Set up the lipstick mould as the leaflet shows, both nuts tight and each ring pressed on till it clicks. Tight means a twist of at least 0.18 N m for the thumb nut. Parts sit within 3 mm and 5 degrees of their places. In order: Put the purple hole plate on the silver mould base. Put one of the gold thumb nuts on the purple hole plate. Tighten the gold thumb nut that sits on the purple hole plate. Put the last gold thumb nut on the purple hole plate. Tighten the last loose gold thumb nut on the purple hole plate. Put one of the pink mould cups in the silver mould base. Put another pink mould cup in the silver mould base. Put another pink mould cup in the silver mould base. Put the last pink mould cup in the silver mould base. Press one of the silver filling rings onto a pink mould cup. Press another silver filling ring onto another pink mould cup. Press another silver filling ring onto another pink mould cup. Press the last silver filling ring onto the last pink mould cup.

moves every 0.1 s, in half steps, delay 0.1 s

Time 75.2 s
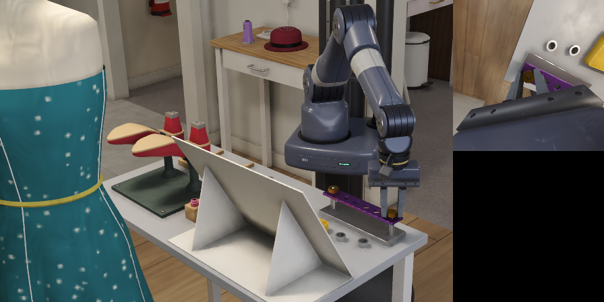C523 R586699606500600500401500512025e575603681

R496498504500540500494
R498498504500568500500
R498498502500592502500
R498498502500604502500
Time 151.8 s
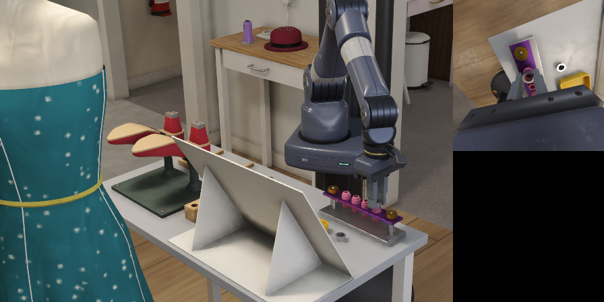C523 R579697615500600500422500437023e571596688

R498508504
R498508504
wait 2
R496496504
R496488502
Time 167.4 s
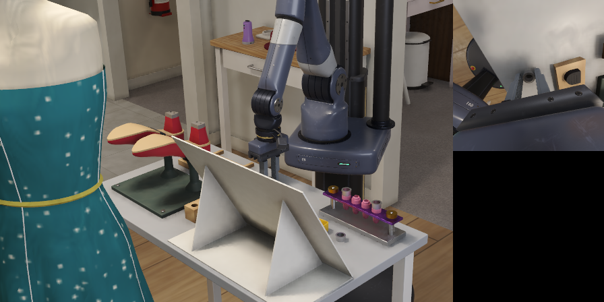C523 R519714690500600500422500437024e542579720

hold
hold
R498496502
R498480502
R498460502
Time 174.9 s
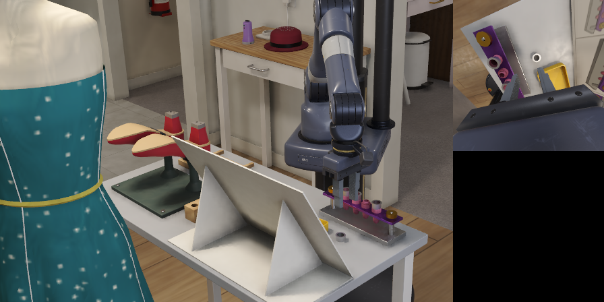C523 R559694612500600500422501438040e562597687

R493550493
R496532500
R498514504
hold
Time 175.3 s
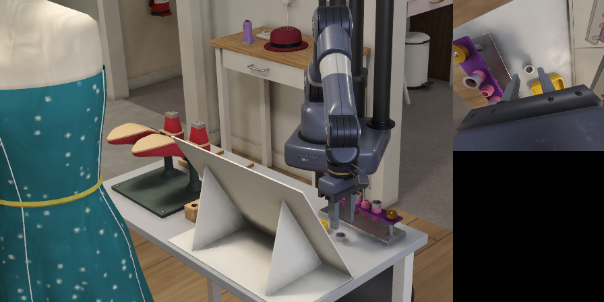C523 R557704608500600500422500437040e561603681

R500500502
hold
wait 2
R498516502
R498534502
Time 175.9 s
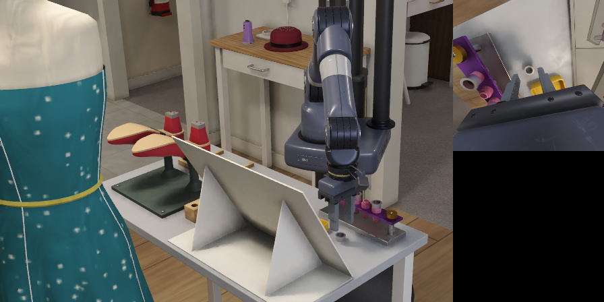C523 R557705608500600500422500437040e561603681

R498540502
R500532504
R500520504
hold
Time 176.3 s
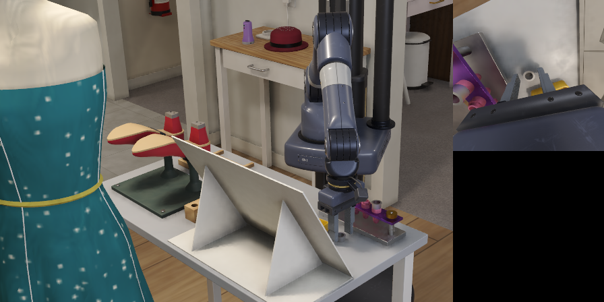C523 R557713608500600500422500438040e561607678

hold
hold
hold
R498498502500500500460
hold
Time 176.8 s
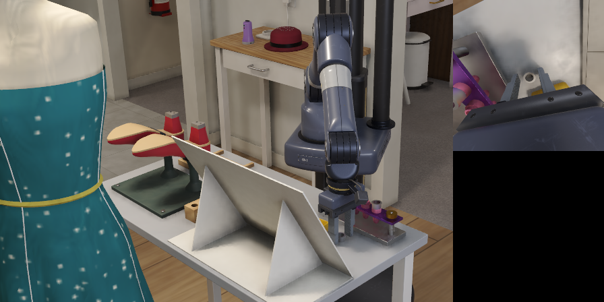C523 R557714608500600500422500437040e561607678

hold
hold
hold
hold
R500494502
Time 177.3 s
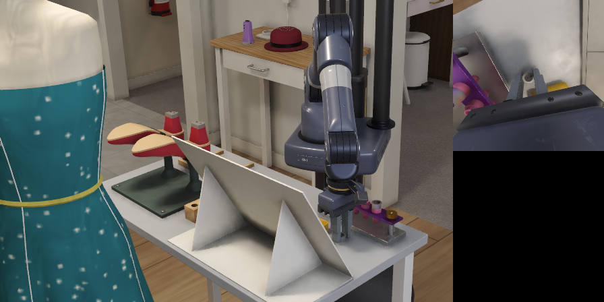C523 R557714608500600500422500437023e561607678

R500474504
R500456504
R498454502
R496462500
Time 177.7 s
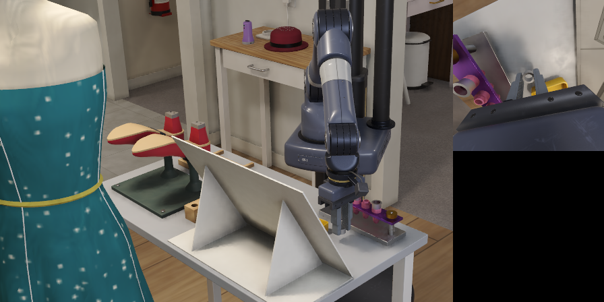C523 R557708609500600500422500437023e561605680

R496478502
hold
R500498502
hold
R500494502
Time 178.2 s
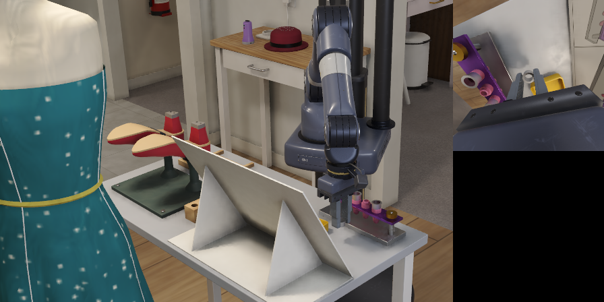C523 R557704608500600500422500437023e561603681

R507476507
R518456516
R540450534
R557452549
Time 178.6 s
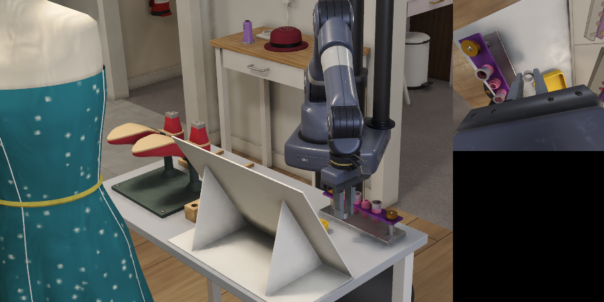C523 R560698611500600500422500438023e562600684

R563458552
R555472547
R535494531
R518510516
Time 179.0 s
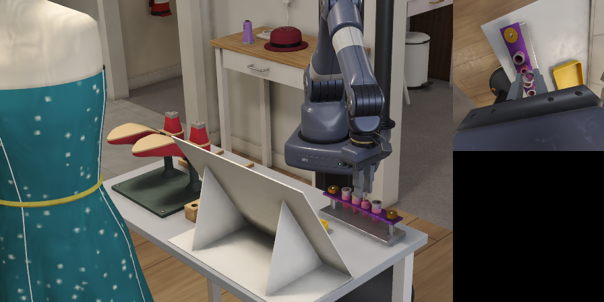C523 R572691621500600500422500437023e568591694

R507514505
R500508500
R498502500
hold
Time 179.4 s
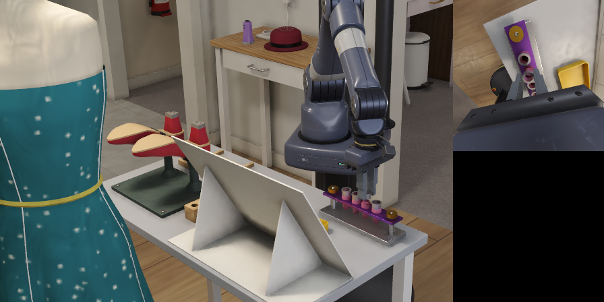C523 R574693621500600500422500437023e569591694

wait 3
R500504500
R500510500
R498512500
R498510502
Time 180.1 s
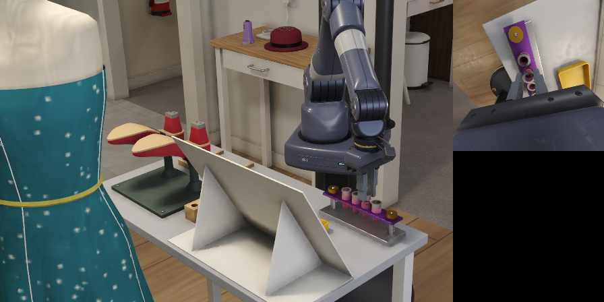C523 R574695621500600500422500437023e569591693

R498510502
R498512502
R498510500
R496510500
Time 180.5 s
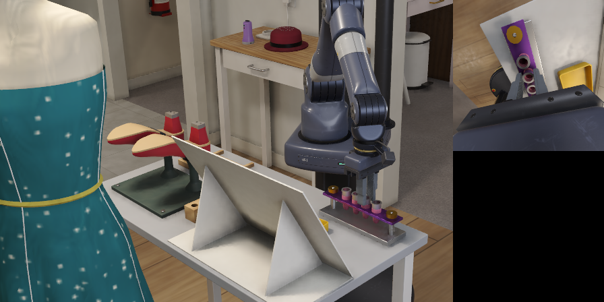C523 R574697621500600500422500437023e569592692

hold
hold
R498500500
R498492500
R498490500
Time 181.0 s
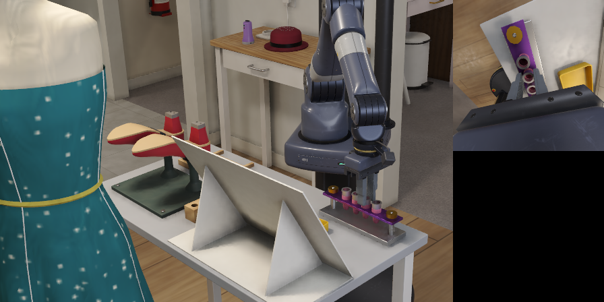C523 R574697621500600500422500438023e569592692

hold
hold
R496496502
hold
hold
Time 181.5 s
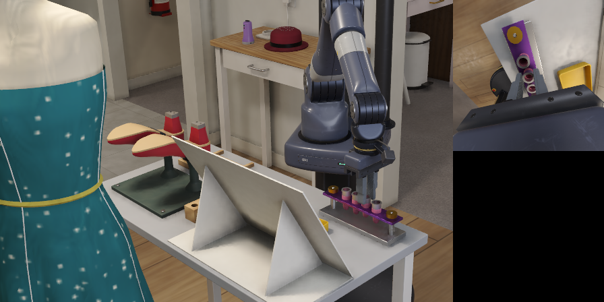C523 R574696621501600500422501437023e569592692

R498504502
R498508502
R498508500
hold
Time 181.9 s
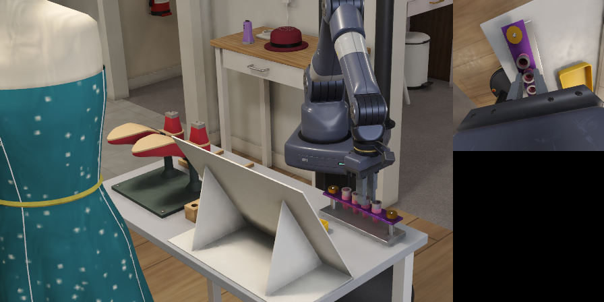C523 R574697621500600500422500437023e569592692

hold
R498502502498500500527
hold
hold
hold
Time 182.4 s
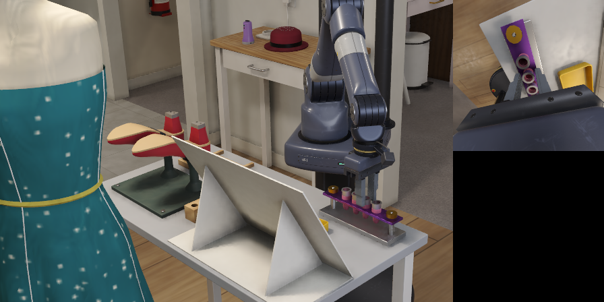C523 R574697621500600500422500438035e569592692

hold
hold
R498484502
R498460504
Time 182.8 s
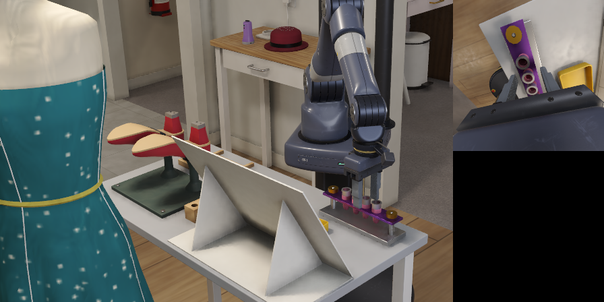C523 R574697621500600500422500438050e569592692

R498440520
R494430547
R493432571
R492448583
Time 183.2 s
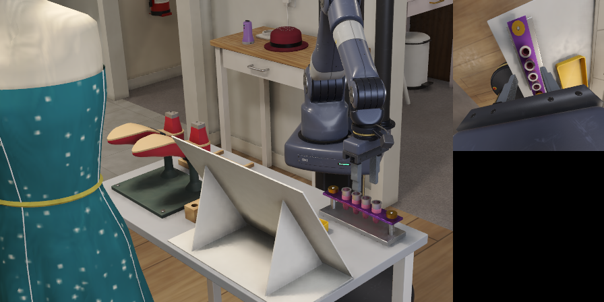C523 R573686626500600499422500437050e568586700

R492464579
R494474563
R496484539
R498492516
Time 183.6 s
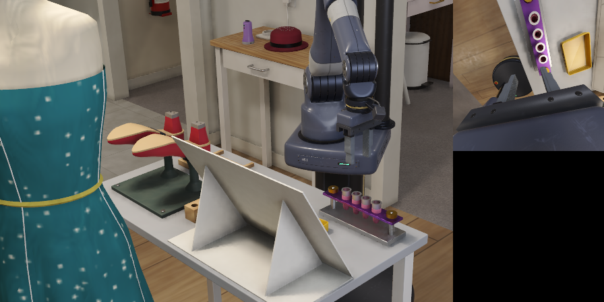C523 R572677642500600499422500438050e567578716

R498498504
hold
hold
hold
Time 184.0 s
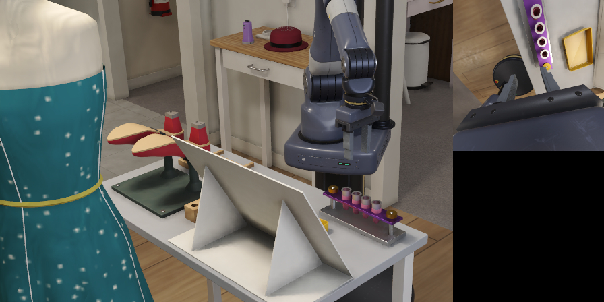C523 R572676644500600500422500437050e567577718

hold
hold
hold
hold
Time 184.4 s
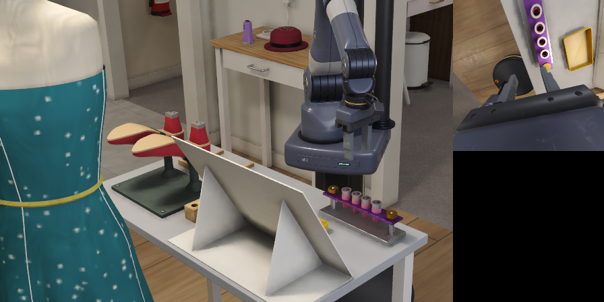C523 R572676644500600500422500437050e567577718

hold
hold
hold
hold
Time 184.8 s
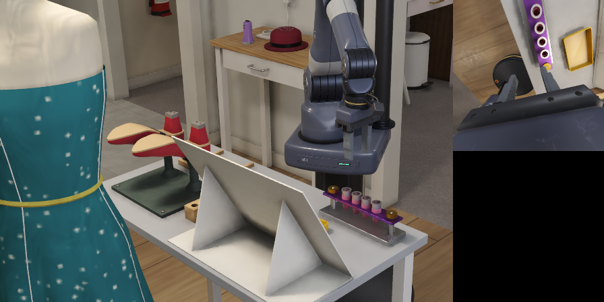C523 R572676644500600500422500437050e567577718

done
